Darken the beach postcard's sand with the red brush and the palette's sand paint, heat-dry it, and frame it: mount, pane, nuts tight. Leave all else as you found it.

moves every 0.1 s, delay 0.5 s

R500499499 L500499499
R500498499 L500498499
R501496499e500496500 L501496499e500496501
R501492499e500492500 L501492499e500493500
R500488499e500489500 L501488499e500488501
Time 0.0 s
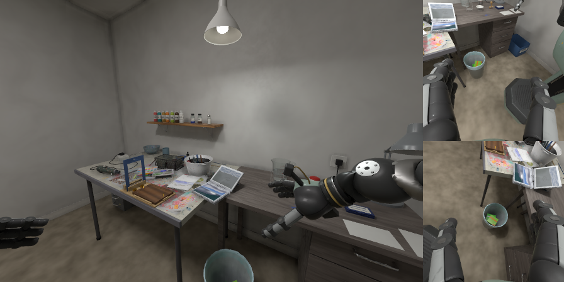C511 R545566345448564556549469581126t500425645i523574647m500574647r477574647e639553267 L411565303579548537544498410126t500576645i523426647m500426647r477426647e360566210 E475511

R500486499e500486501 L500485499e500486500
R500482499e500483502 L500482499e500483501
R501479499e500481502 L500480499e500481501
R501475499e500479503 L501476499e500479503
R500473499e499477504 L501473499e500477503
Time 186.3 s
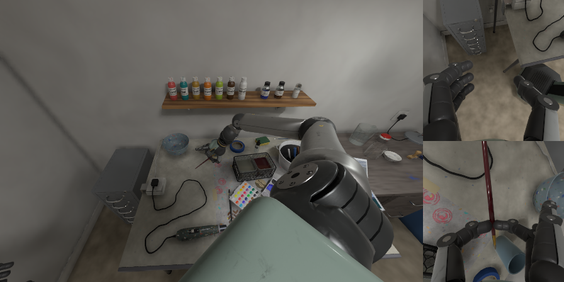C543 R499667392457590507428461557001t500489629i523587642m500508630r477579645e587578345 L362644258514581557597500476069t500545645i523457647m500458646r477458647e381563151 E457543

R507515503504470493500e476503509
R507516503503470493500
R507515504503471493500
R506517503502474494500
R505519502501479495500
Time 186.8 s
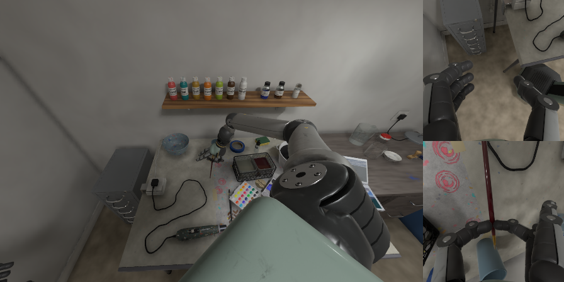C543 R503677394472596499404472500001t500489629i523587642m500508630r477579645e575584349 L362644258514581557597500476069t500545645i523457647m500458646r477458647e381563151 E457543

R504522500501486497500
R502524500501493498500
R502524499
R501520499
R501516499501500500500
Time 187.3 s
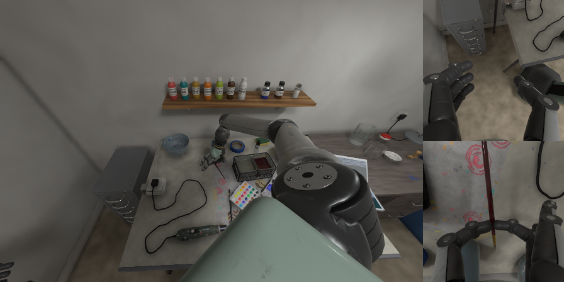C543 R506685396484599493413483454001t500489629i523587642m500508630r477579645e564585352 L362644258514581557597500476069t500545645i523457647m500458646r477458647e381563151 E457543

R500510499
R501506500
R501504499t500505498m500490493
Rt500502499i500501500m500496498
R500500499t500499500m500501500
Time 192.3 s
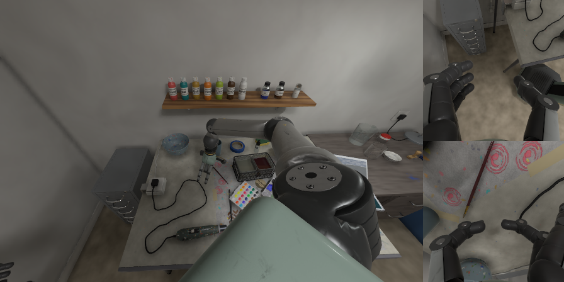C543 R496682385494600503475502403024t500478629i523603629m500520631r477603629e563583354 L362644258514581557597500476069t500545645i523457647m500458646r477458647e381563151 E457543

R481491479506467502500
R481491479506467502500
R482491479506467501500
R482491479506467501500
R481491479507467502500
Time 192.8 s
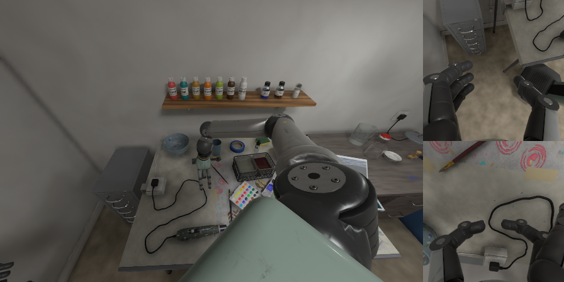C543 R486678375488599505531508405024t500478629i523603629m500520631r477603629e562581355 L362644258514581557597500476069t500545645i523457647m500458646r477458647e381563151 E457543

R481491479507467502500
R482491479507467501500
R482491480508468501500
R482491480509468501500e485496503
R482492479509468501500
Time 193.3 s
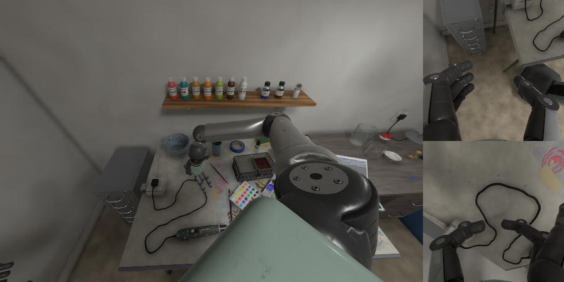C543 R475673363481598507583520448024t500478629i523603629m500520631r477603629e559580356 L362644258514581557597500476069t500545645i523457647m500458646r477458647e381563151 E457543

R482491479510468501500
R482491479510468501500
R482491480510468501500
R482492481510469500500
R485493483508474500500
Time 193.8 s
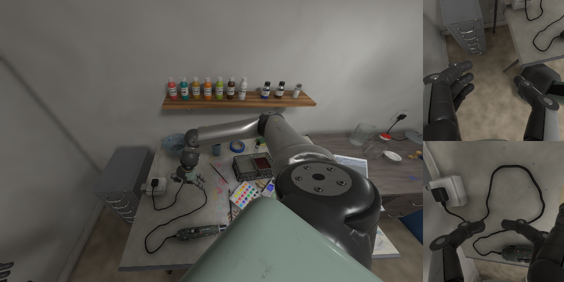C543 R464668352475596508596525509024t500478629i523603629m500520631r477603629e552579357 L362644258514581557597500476069t500545645i523457647m500458646r477458647e381563151 E457543

R490494488506481501500
R496497493503490501500
hold
R501499500500500500500
hold
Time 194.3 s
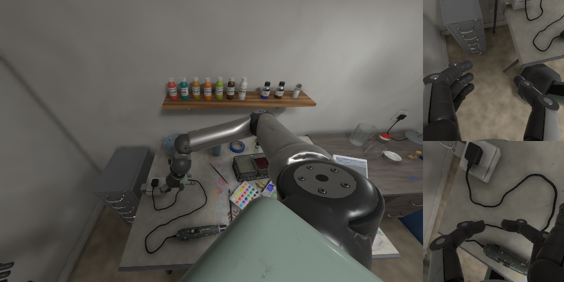C543 R454664342469595509576519562024t500478629i523603629m500520631r477603629e545579358 L362644258514581557597500476069t500545645i523457647m500458646r477458647e381563151 E457543

hold
Rt500494506m500506506
Rt500479515m500523515
Rt500459517m500542516
Rt500457510m500545509
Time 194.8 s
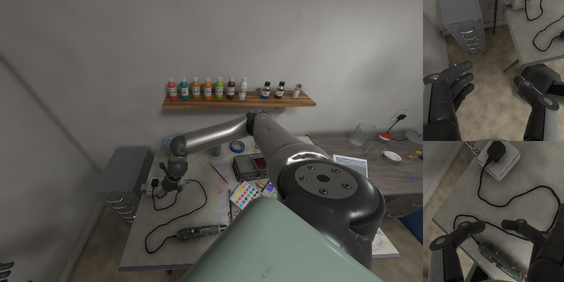C543 R451663338467594509564515575024t500478629i523603629m500520631r477603629e543578358 L362644258514581557597500476069t500545645i523457647m500458646r477458647e381563151 E457543

Rt500468502m500531501
Rt500482498m500515498
Rt500490498
hold
Lt500499500
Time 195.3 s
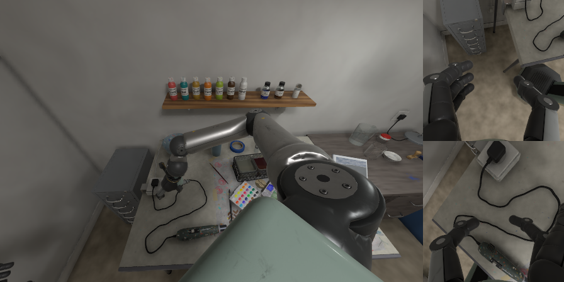C543 R451663339467594509564515575082t500451646i523603629m500551648r477603629e543578358 L362644258514581557597500476069t500545645i523457647m500458646r477458647e381563151 E457543

Lt500492503i500504503m500505503r500504503
Lt500468505i500515507m500514507r500514507
Lt500445500i500527508m500526508r500526508
Lt500430487i500528505m500527506r500528506
Lt500442481i500520502r500520502
Li500510500m500511500r500511500
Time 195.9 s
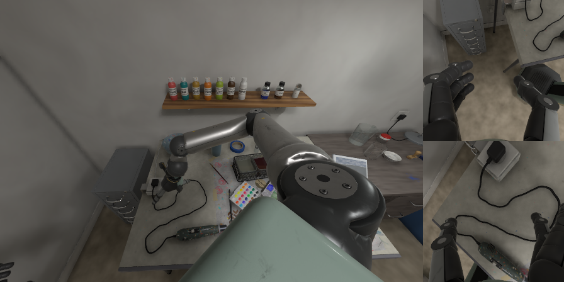C543 R451663339467594509564515575126t500424645i523603629m500574647r477603629e543578358 L362644258514581557597500476069t500545645i523457647m500458646r477458647e381563151 E457543

Lt500475484i500505500m500510499r500508499
Lt500480486i500505500
Lt500482488
R501495499e499493501 L501494500t500484489i500503499e499496502
R501486499e499485501 L501486500e499488502
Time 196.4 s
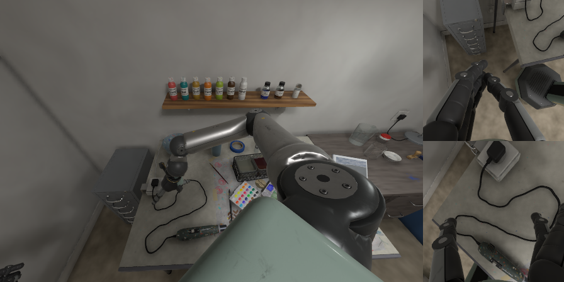C543 R451663339467594509564515575126t500424645i523603629m500574647r477603629e543578358 L362644258514581557597500476000t500484645i523485656m500473658r477485656e381563151 E457543

R501478500e499480500 L501478499e499481502
R502475500e500477500 L502474499i500502499e499478501
R502475500e499477500 L502474500i500495501e499478502
R501477500e499478500 L501478500e499479503
R501484500e499482500 L501484500e498482503
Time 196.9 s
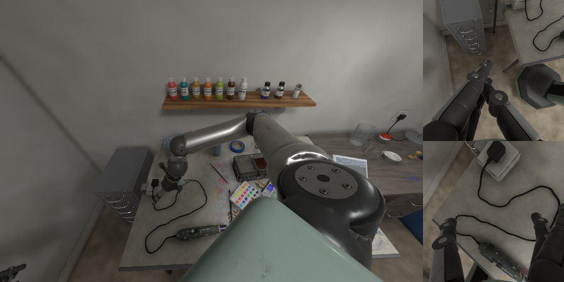C543 R451663338467594509564516575126t500424645i523603629m500574647r477603629e543577358 L362644258514581557597500476000t500479643i523492656m500468658r477491656e381562151 E457543

R501493500 Li500494501
hold
hold
hold
hold
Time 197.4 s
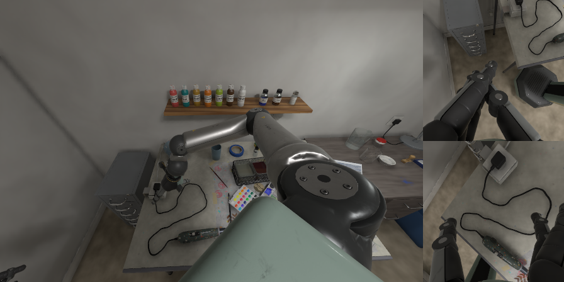C543 R451662339467594509564515575126t500424645i523603629m500574647r477603629e543577358 L362644258514581557597500476000t500479643i523497654m500468658r477491656e381563151 E457543

hold
B498496497
B495490493
B491483487
B487476482
B483469477
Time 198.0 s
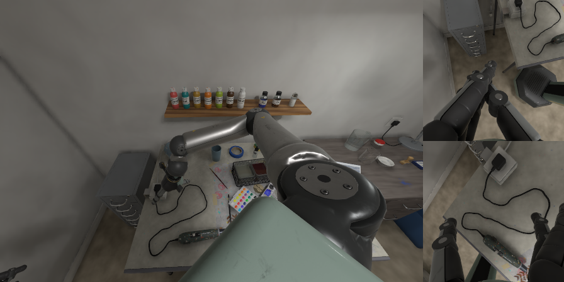C543 R451663339467594509564515575126t500424645i523603629m500574647r477603629e543577358 L362644258514581557597500476000t500479643i523497654m500468658r477491656e381563151 E457543

B480463472
B477457468
B474452464
B472449461
B469445458
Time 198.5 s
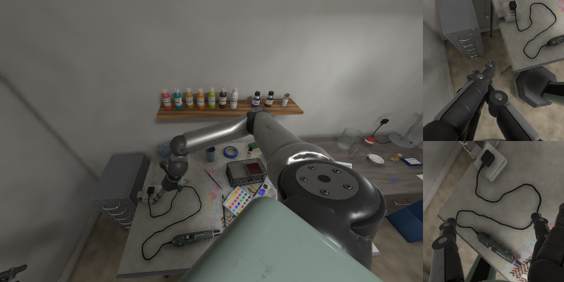C543 R452663339467594509564515575126t500424645i523603629m500574647r477603629e548577359 L363644258514581557597500476000t500479643i523497654m500468658r477491656e384563153 E457543

B467443456
B466440454
B465438452
B465438453
B465439453
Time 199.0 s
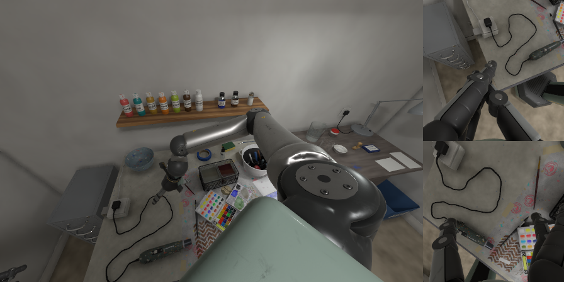C543 R452663339467594509564515575126t500424645i523603629m500574647r477603629e549577358 L362644258514581557597500476000t500479643i523497654m500468658r477491656e384563153 E457543

B466440454
B467442455
B469445458
B471448460
B474452464
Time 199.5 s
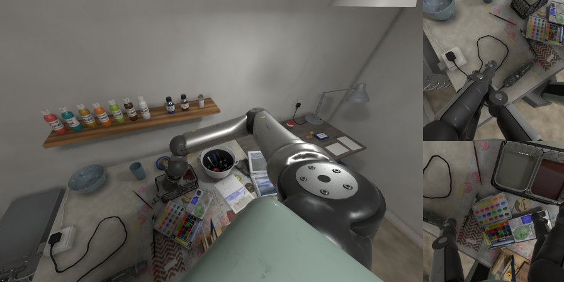C543 R452663338467594509564516575126t500424645i523603629m500574647r477603629e549577358 L362644258514581557597500476000t500479643i523497654m500468658r477491656e384563153 E457543

B476456466
B479462471
B483469476
B487475481
B490480485
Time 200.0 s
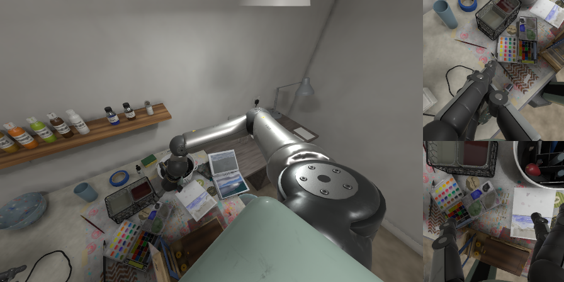C543 R451663338467594508564516575126t500424645i523603629m500574647r477603629e547577358 L362644258514581557597500476000t500479643i523497654m500468658r477491656e382563153 E457543

B494488491
hold
hold
hold
E509503
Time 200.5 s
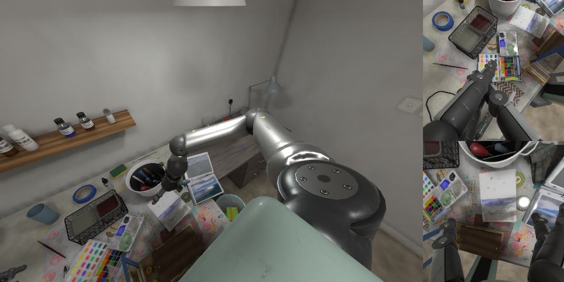C543 R451663338467594508564516575126t500424645i523603629m500574647r477603629e542577358 L361644258514581557597500476000t500479643i523497654m500468658r477491656e380563151 E457543

E533509
E565517
E594523
E607526
E600525
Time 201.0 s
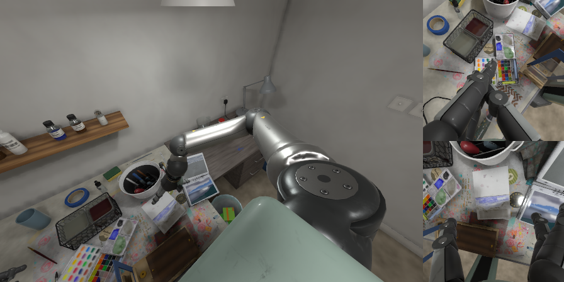C543 R451663339467594509564515575126t500424645i523603629m500574647r477603629e543577358 L362644258514581557597500476000t500479643i523497654m500468658r477491656e381563151 E457543

E573518
hold
hold
hold
hold
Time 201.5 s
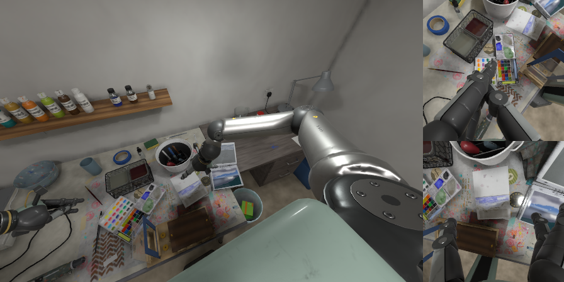C549 R498661351473594521589515544126t500424645i523603629m500574647r477603629e590575333 L384642312535581547580500440000t500479643i523497654m500468658r477491656e359561206 E480549

hold
hold
hold
R509508502500500497500
R518518505500500493500
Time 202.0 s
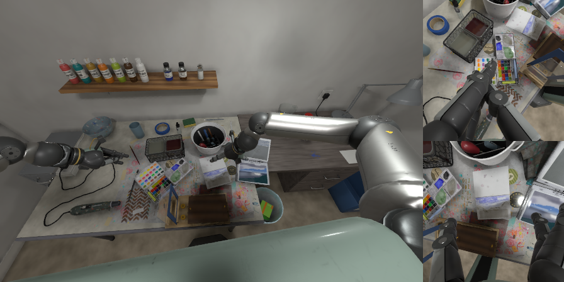C552 R522660350478594526595515526126t500424645i523603629m500574647r477603629e608575315 L402641334544581539566500425000t500479643i523497654m500468658r477491656e357560235 E491552

R525527508499500489500
R530532510499500487500
R532534511499500486500
R532533510499500486500
R532534510500500486500
R530534510500500487500
R524534508500500490500
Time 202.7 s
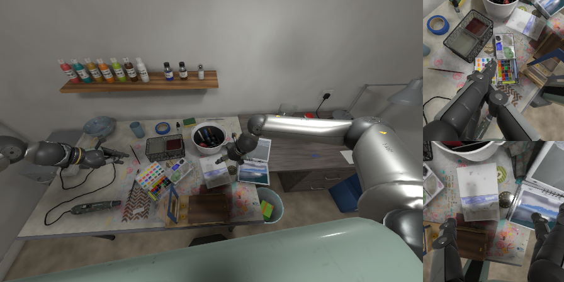C552 R532671354492597525597501526126t500424645i523603629m500574647r477603629e605577316 L402641334544581539567500425000t500479643i523497654m500468658r477491656e357560235 E491552

R517532505500500493500
R510531502500500496500
R503529500 L503500500
R500523499 L512505503
R499516498 L524511506500501500500
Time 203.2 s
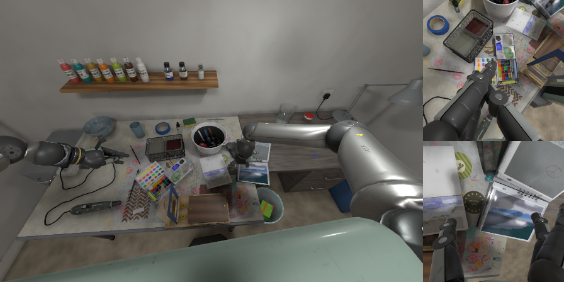C552 R548690359515596523594479526126t500424645i523603629m500574647r477603629e597583318 L402641334544581539566500425000t500479643i523497654m500468658r477491656e357560235 E491552

R498509499 L534516510500502500500
R496507498 L542520513501502500500
R493504497 L545522514501502500500
R491500496 L544522514
R490500496 L544522514500502500500e515519534
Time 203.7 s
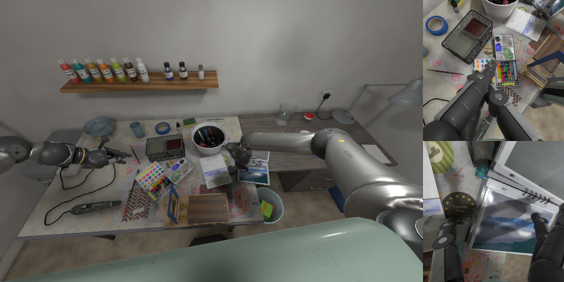C552 R550704360518596523593476526126t500424645i523603629m500574647r477603629e592590317 L407644336544581539566500425000t500479643i523497654m500468658r477491656e358562238 E491552

R490500496 L544521513e517519533
R490500496500500499500t500500499 L544521514501502499500e519519532
R490500496 L544522513
R489500496 L545522514501502500500
R489500496 L544522514
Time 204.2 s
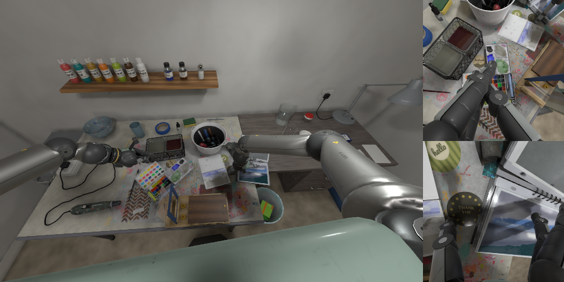C552 R546706359518596523594476526126t500424645i523603629m500574647r477603629e588592317 L430656344546580537563500422000t500478643i523497654m500468658r477491656e364572254 E491552

R492496497t500498499 L544522514501502500500
R495491497t500500499m500498500 L545522513
R497486499501500501500t500504502i500499501m500495502r500499501 L543521513501501500500e534518527
R496484499501500503500t500508503i500495504m500489504r500495504 L544522513501502499500e536516526
R487487498501500507500t500513504i500494505m500482505r500494505 L544521514501502499500
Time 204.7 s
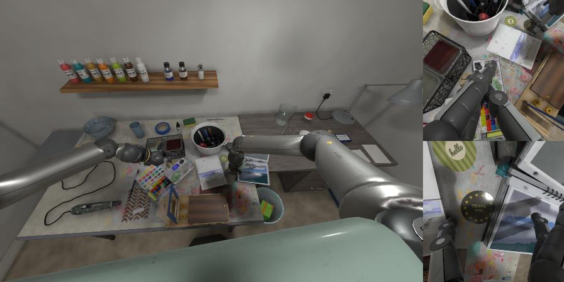C552 R540705357518596523594476526126t500426645i523603629m500574647r477603629e584593318 L454669352548580536560500420000t500478643i523497654m500468658r477491656e376584271 E491552

R477492496501500512500t500499499i500501499m500503498r500501499 L543521513500502500500
R472495495500500515500t500499498m500505496r500504497 L535517511
R472496495501500515500t500501498m500504496 L526512507501501500500
R471495495501499515500t500507499m500496498 L514506503
R471495495501499515500t500510499m500492499
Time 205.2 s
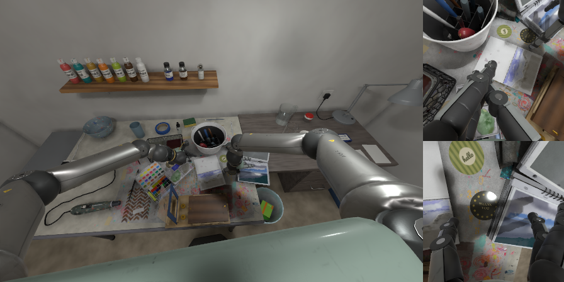C552 R537700357515596524594479526119t500430646i523600631m500566649r477600631e586591318 L475680360550579535558500418000t500478643i523497654m500468658r477491656e390592282 E491552

R475496496501500513500t500511499m500490499
R482497496501500510500m500490500
R490498498t500505500m500490500
Rt500505500m500489500
Rt500506500m500488500
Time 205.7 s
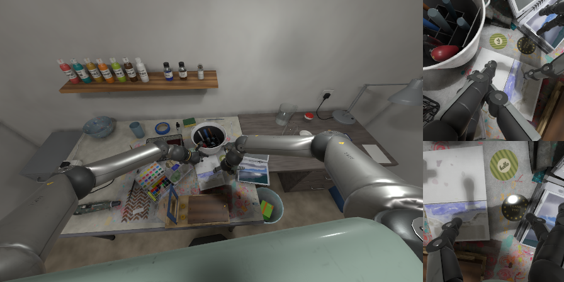C552 R519698354486596525596507527106t500438646i523602629m500562647r477603629e592592315 L489688364551579534556500417000t500478643i523497654m500468658r477491656e405599289 E491552

Rt500508500m500488500
Rt500508500m500495500
Rt500509500m500495500
R501499499t500508500
Rt500508500m500497500
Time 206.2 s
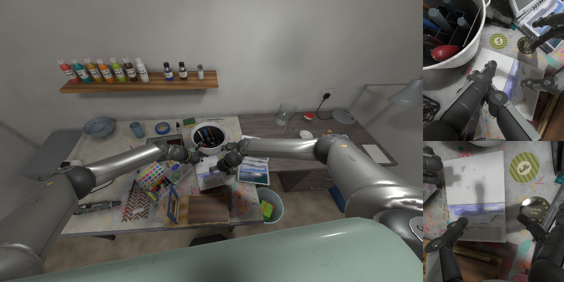C552 R514697354478594526595515527081t500447645i523602629m500545646r477603629e594592314 L489688364551579535556500417000t500478643i523497654m500468658r477491656e405599289 E491552

Rt500499500m500496500
Rt500504500i500497502m500489499r500498502
Rt500502500i500501500m500499500r500499500
Rm500499500
R500503499t500503500m500505501r500502498 L500502499
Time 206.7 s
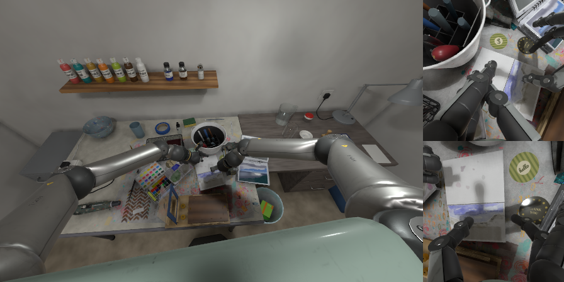C552 R515697354478594526595515527062t500458645i523602629m500537646r477603629e594592314 L489688364551579535556500417000t500478643i523497654m500468658r477491656e405599289 E491552

R498508499r500502498 L500508499
R496514499500501500500m500503500 L501515499e510504503
R495518500 L501521500500501500500
R496518499 L501521501
R497514499r500503498 L501519499
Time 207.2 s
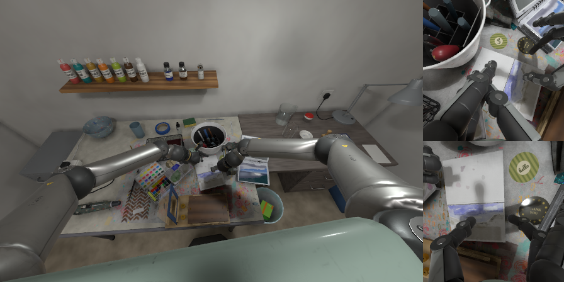C552 R515698354478594526595515527055t500460645i523603629m500533646r477599632e594593314 L489688364551579535556500417000t500478643i523497654m500468658r477491656e406599289 E491552

R499511499 L500516498
R500509499r500504496 L500514497
R500507498 L500514497
R500507498 L501514497
R499507498 L501512498
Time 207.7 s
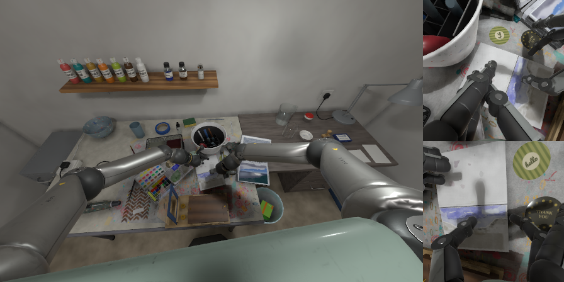C552 R513706354478594525595515526056t500462645i523603629m500536647r477598633e590597313 L490697365551579534555500417000t500478643i523497654m500468658r477491656e410602290 E491552

R499507498m500501502 L500513497
L500515496r500498500
Lr500496501
Rm500501503
hold
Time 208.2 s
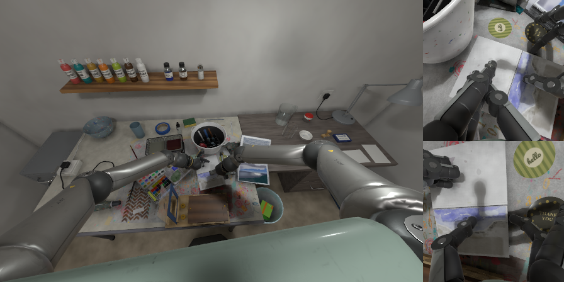C551 R513709355479594527596514526056t500462645i523603629m500535645r477602629e588599314 L490704366551578535555501417000t500478643i523497654m500468658r477493655e415606290 E491552

Lr500493502
Rm500502503 Lr500492502
R497506498
R495505497
R493505497m500502503 Lr500492502
R492504497 Lr500491502
R492504497499500503500m500498502
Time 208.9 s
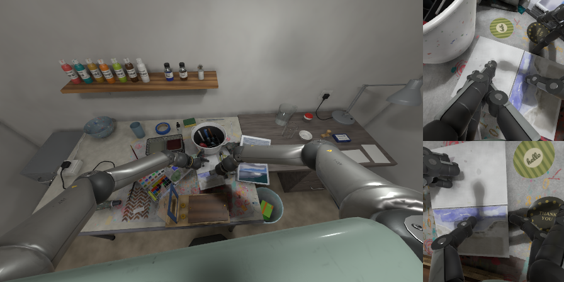C551 R513709356480594527596513526055t500462645i523603629m500535646r477602629e587599315 L490705367551578536555502417000t500478643i523497654m500468658r477495655e416606291 E491552

R492503497m500495501 Lr500493501
R492503497m500491501 Lr500490502
R493501497m500489500 Lr500489502
R494499497m500485500 Lr500487502
R495497498m500483499 Lr500486502
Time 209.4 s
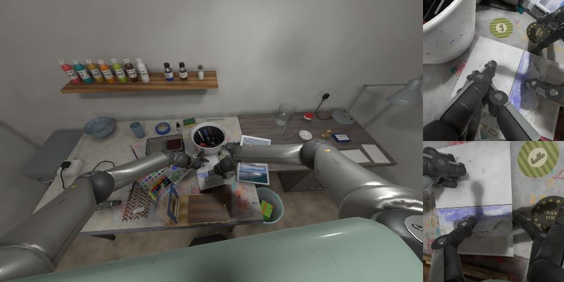C551 R510708355480594527596513526063t500462645i523603629m500543648r477602629e586599316 L490704367551579536555502417000t500478643i523497654m500468658r477495655e416606291 E491552

R496496498m500481499 Lr500487502
R496495498m500480498 Lr500489503
R496495498 Lr500487503
R495494498499500502500m500482497 Lr500486504
R495493498499500503500m500481497 Lr500487503
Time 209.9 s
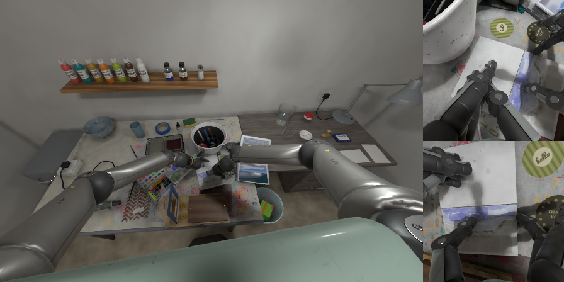C551 R508707354479594527596514526066t500462645i523603629m500546648r477602629e585599315 L490704366551579535555502417000t500478643i523497654m500468658r477494654e415606290 E491552

R494492498499500504500m500480496 Lr500488503
R494491499498500505500m500479495 Lr500488503
R494491499498500508500m500478495
R493491498497499510500m500477495 Lr500487503
R493491496496499512500m500476495 Lr500485503
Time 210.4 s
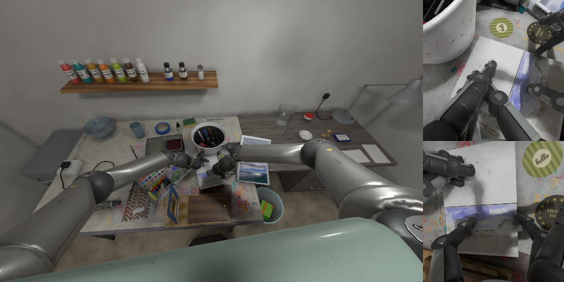C551 R508705354478594526595516525062t500462645i523603629m500542648r477602629e587598315 L490704366551579535555502417000t500478643i523497654m500468658r477493654e415606290 E491552

R494491497496500513500m500476495
R495492497497500513500m500476495 Lr500484502
R494491497497499514500 Lr500483502
R494490497496499513500m500478495 Lr500485502
R499493499496500511500m500493498 Lr500487502
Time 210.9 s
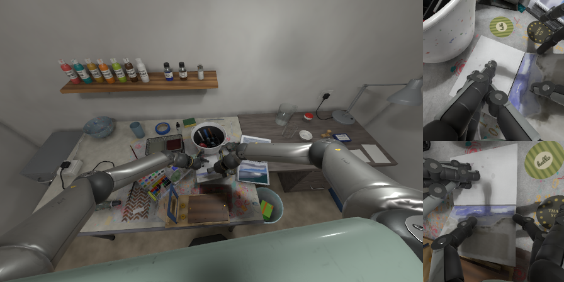C551 R508701354466591523593528525060t500462645i523603629m500540646r477602629e593596313 L489705366550579535555502417000t500478643i523497654m500468658r477492656e415606290 E491552

R498493500497500510500m500500501 Lr500485502
R499494499498500509500m500505502 Lr500484502
R498494499498501509500m500509503
R497494499498501508500m500510503
R496494499498500506500m500511502
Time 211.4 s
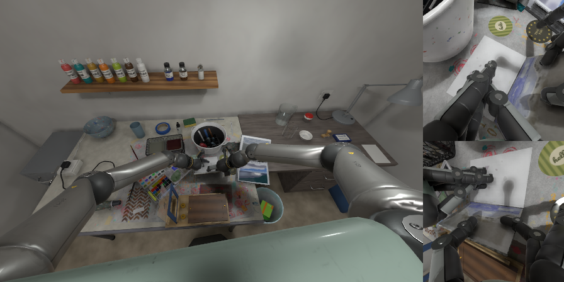C551 R506697353448584518585547523038t500462645i523603629m500518642r477602629e599596310 L490705365551579535555502417000t500478643i523497654m500468658r477490656e416606290 E491552

R495497498498500504500m500509502
R494501498m500508501
R495504498m500506501
R497507499501500498500m500504500 Lr500484501
R498508500501500496500
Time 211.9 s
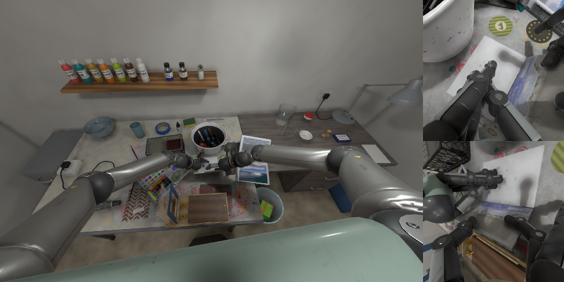C551 R504693353435575515576562521050t500462645i523603629m500529646r477602629e603597307 L490705365550579535555502417000t500478643i523497654m500468658r477490656e416606290 E491552

R498508500502500492500 Lr500486501
R498508500503500487500 Lr500486501
R498507499504500485500 Lr500487501
R498506499504501487500 Lr500485501
R500504499502501491500m500502500 Lr500485501
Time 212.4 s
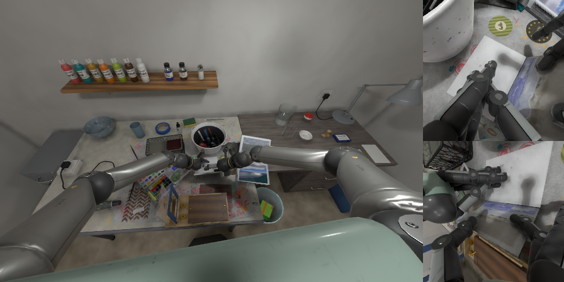C551 R502695352436575515577561521057t500462645i523603629m500537647r477602629e601598308 L490705365550579535555501417000t500478643i523497654m500468658r477490656e416606290 E491552

Lr500484500
R501501500500500499500
Lr500481500
Rm500502500 Lr500485500
Lr500487502
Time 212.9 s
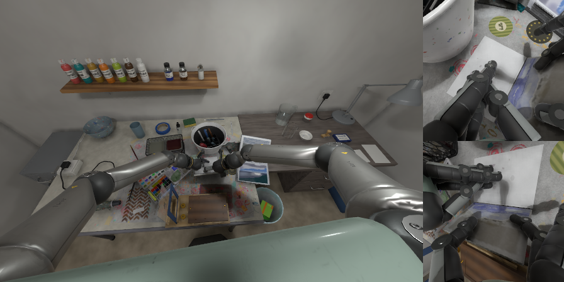C551 R502698352454587520588541524056t500462645i523603629m500536647r477602629e595597312 L490705365551579535555501417000t500478643i523497654m500468658r477491656e416606290 E491552

hold
R500501498500500499500 Lr500489504
R500502497500500498500 Lr500490504
R499504495500500496500 Lr500490504
R500506493501500495500
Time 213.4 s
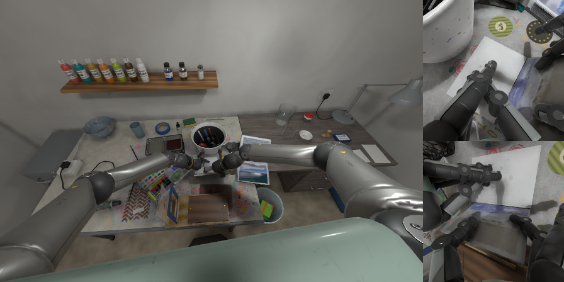C552 R502698352455587520588540524056t500462645i523603629m500536646r477602629e595597312 L490705365551579535555501417000t500478643i523497654m500468658r477487653e416607290 E491552

R500508493501500494500 Lr500490503
R500509493501501494500m500503501
R500508495502501494500 Lr500489503
R500509495502500493500
R500509496501500493500
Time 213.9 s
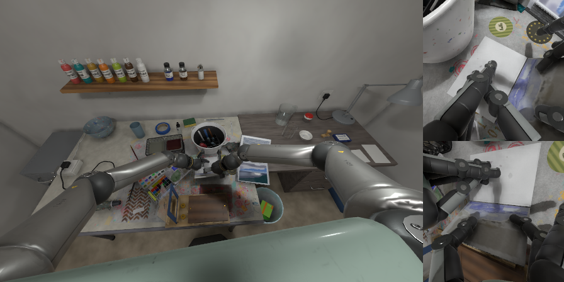C551 R502699350459589521590535525056t500462645i523603629m500536646r477602629e593598313 L490705366551579535555502417000t500478643i523497654m500468658r477489654e416606290 E491552

R500508497501500494500m500504501 Lr500484504
R500507498501500495500 L500512495r500484504
R500505498501500496500 L500511495r500486503
R500503499 L499509496r500488502
L499506497r500489502
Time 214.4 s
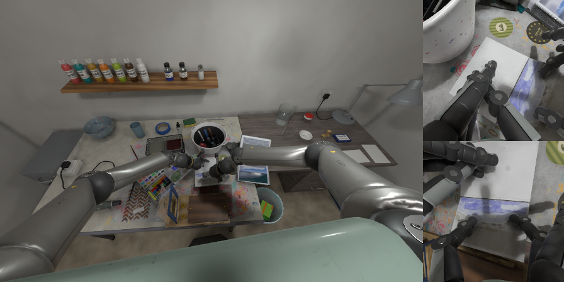C551 R502703348470592524594524525055t500462645i523603629m500535646r477602629e589599314 L490705366551579535555502417000t500478643i523497654m500468658r477491654e416606290 E491552

Rm500501500 L499502497
Rm500500499 L497498497e497496502
R501497501 L494491498r500493501
R503493503501500499500m500499500 L492482497r500499500
R506489504 L491476496r500508499
